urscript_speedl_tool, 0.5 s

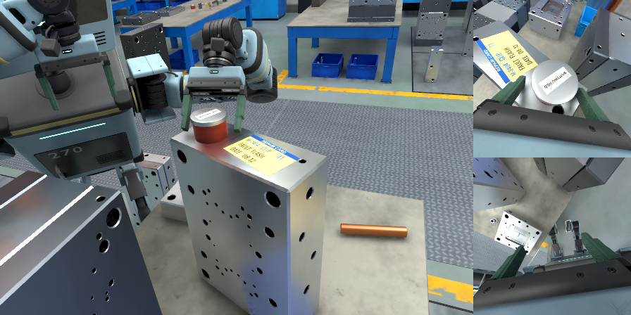R -352 257 698, -2 100 5, -92 0 -38, 110. L -79 311 625, -16 67 -73, -98 0 22, 100. Camera 761, -5 53 85, 100 9 0

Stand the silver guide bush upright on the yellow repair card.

speedl(in_tool([0.000, 0.000, 0.000, 0.00, 0.00, 0.00]), a=5) # right
rq_move(0) # right
speedl(in_tool([-0.027, -0.015, -0.154, -0.09, -0.02, 0.06]), a=5) # left
rq_move(23) # left
